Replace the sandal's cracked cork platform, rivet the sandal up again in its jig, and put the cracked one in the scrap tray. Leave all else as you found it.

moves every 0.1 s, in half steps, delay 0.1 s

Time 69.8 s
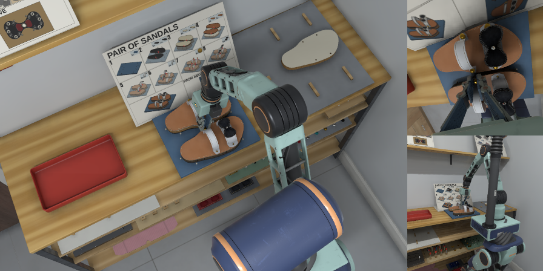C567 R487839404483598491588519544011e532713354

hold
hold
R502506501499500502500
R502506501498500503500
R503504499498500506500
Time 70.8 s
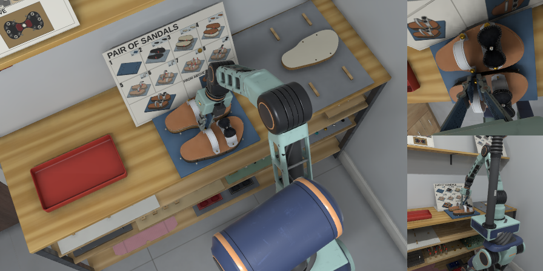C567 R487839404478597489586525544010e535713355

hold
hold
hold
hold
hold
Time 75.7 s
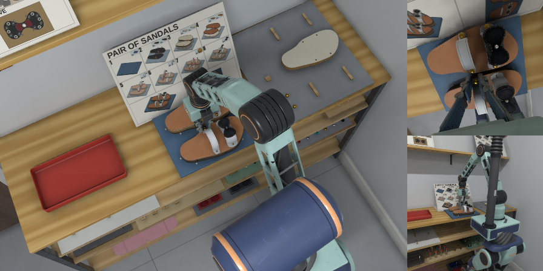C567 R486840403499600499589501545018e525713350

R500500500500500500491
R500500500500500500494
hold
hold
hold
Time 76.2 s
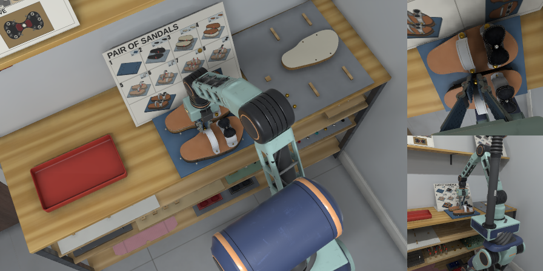C567 R486840403499600499589501545012e525713350

hold
R500502500
R500504500498500503500
R502506501497500508500
R502506501497500508500
R502504501497500508500
R502504501495500507500
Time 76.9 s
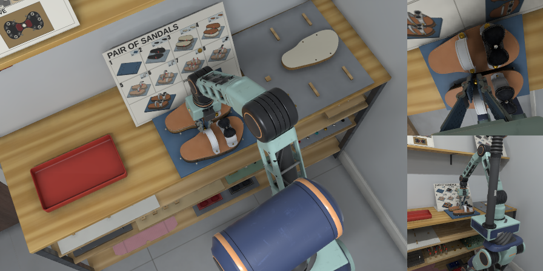C567 R486840403495600497589506545012e527713351

R502504501494500508500
R502504501496498509500
R502506501497500508500
R502506501497500508500
R502506501494500508500
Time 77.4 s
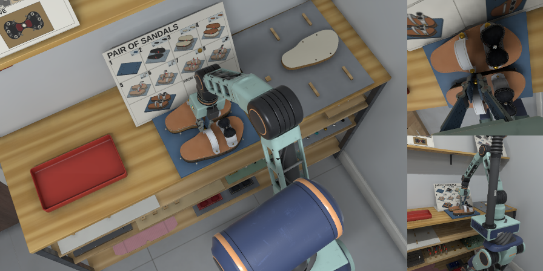C567 R486840404488599494589513545012e530713353

R502504501494500508500
R502504501497500508500
R502504501499500504500
hold
hold
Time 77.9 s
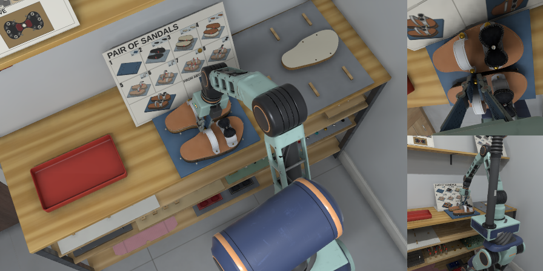C567 R486840404484598491588519544012e532713354

R502504501498500503500
R502506501497500505500
R502506501497500508500
R502506501496500509500
hold
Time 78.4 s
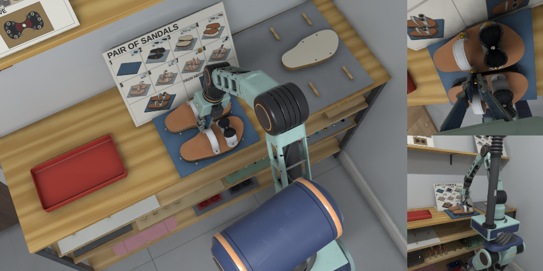C567 R487840404480597490587522544012e533714355

R502506501498500503500
hold
hold
hold
R502504501499500504500
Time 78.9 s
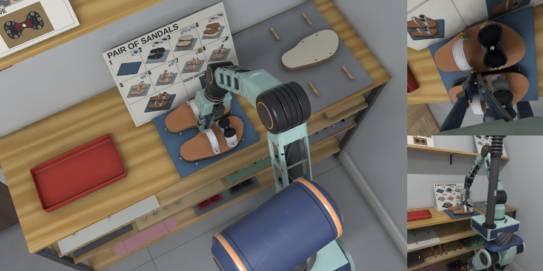C567 R487840404478597489587524544012e534714356

R502504501497500508500
R502506501495500507500
R502506501497500505500
hold
hold
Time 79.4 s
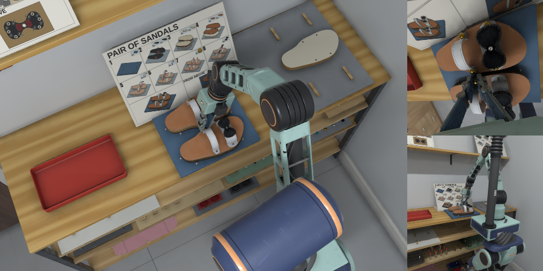C567 R487840404473595486585530543012e536714357

R500504500505500493500
R498502499507500486500
R498500499510500482500
R498496499510500482500
R498494499510500482500
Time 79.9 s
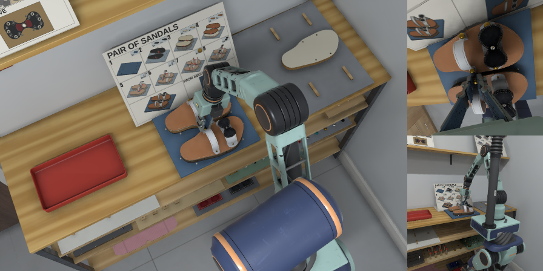C567 R487840404483598491588519544012e533713354

R496494499510500482500
R496494499510500482500
R496494499508500484500
R496492499
R498490499
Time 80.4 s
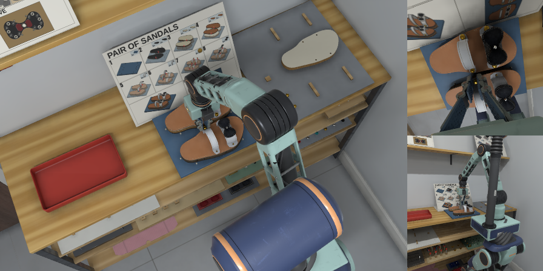C567 R485838404498600500589502545012e527713350

R501488498
R501488498
hold
hold
hold
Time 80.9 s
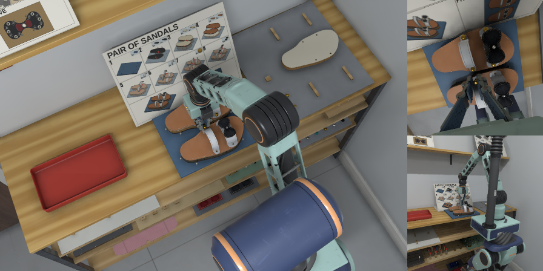C567 R486836403498600500589502545012e527712348

R498486503499500497500
R499472509
R505458513
R516452518
R531466521
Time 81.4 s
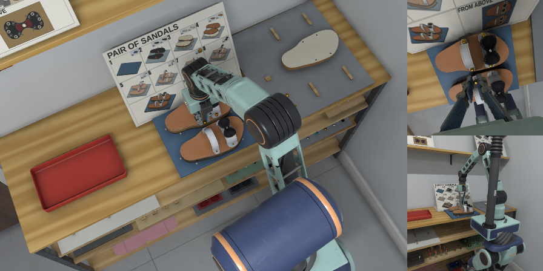C567 R486829406500600499589501545012e528711347

R545484526
R556494528
R560494526
R558496525
R558498525501500498500
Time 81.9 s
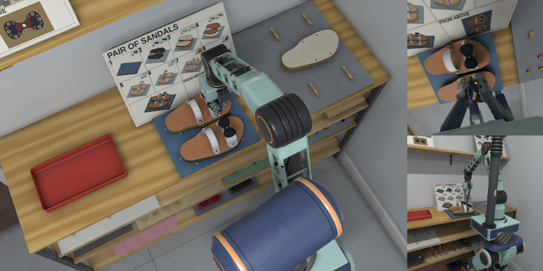C567 R500825412499600499589501545012e533710346

R557498527
R556498528
R554508527
R554520524
R554524524
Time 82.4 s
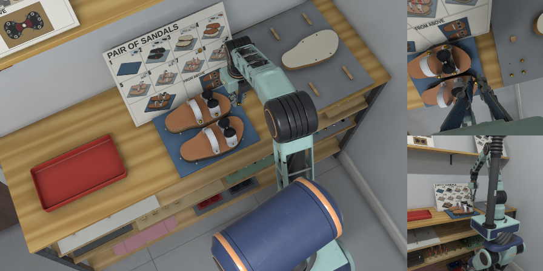C567 R515826420500600499589501545012e537710348

R552522523
R554522524
R555522523
R554526524
R552528526
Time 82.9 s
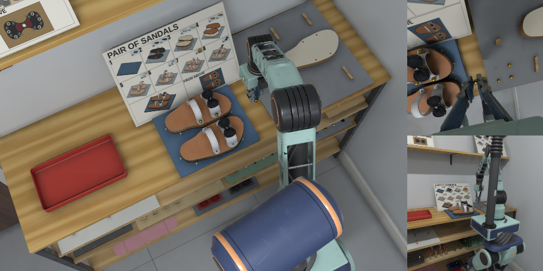C567 R530832426500600499589501545012e540712354

R549532524
R549534521
R547536523
R543538522
R529536517
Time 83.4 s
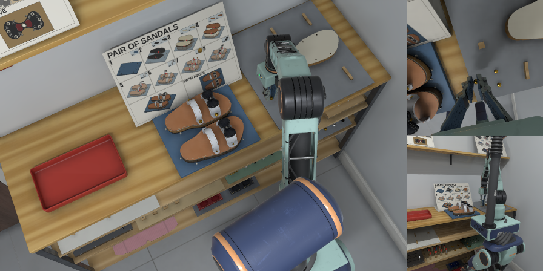C567 R544841432500600499589501545012e544717363

R514530507
R503518502
R500506500
hold
hold
R500504500
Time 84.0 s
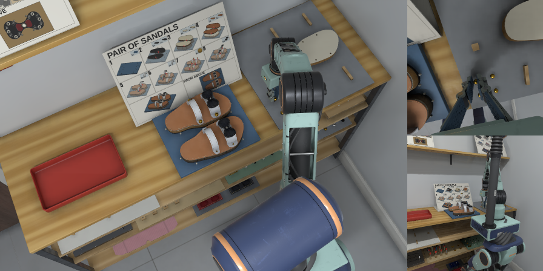C567 R546847434500600500589500545012e546720367

R501506498
R501506498
R501504498
R500502500
hold
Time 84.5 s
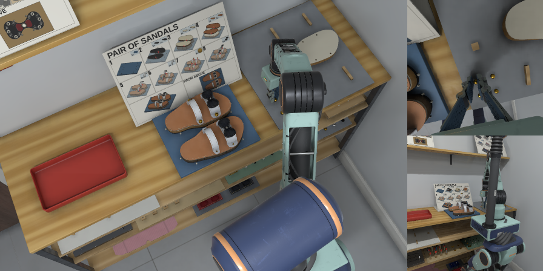C567 R547848434500600500589500545012e546720368

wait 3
R498502499
R498504499
R499506497
R501506498
R500504500
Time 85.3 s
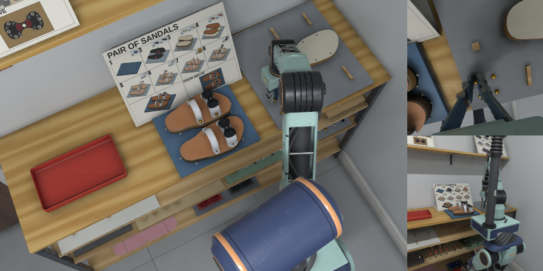C567 R546849433500600500589500545012e546721368

R500504500
R500504500
R500504500
hold
hold
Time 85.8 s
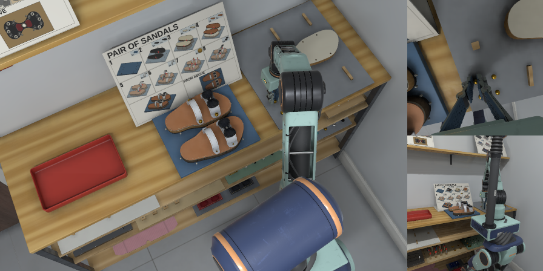C567 R547850433500600500589500545012e546721369

R500502500500500500514
hold
hold
hold
hold
hold
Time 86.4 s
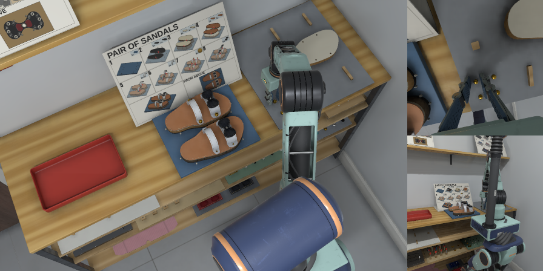C567 R547850433500600500589500545026e546721369

R499486502
R499470502499498502540
R496456495499490502540
R492450487500484500540
R485446483500476500540
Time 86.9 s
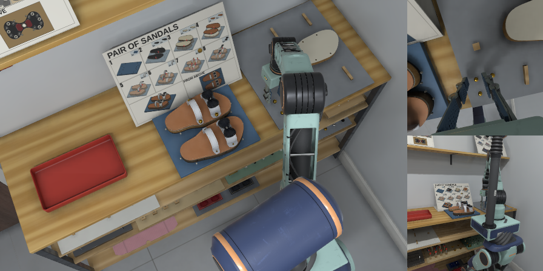C567 R546844433499600499588501548047e546719366

R480446479500470500540
R479454478500470500531
R474462475499470502500
R467472470499470502500
R462482467498470499500
